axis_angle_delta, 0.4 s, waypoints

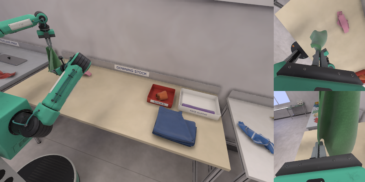R 612 116 216, 0 92 -38, 100 -1 0, 3. L 658 116 420, 0 0 -100, 72 -70 0, 4. Base. Camera -243 -822 901, 76 17 -62, 27 -96 7

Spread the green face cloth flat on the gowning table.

right position: 0.0 0.0 0.0; gripper: 0.2
left position: 0.0 0.0 0.0; rotation: 0.04 -0.11 -0.99 0.2; gripper: 0.0
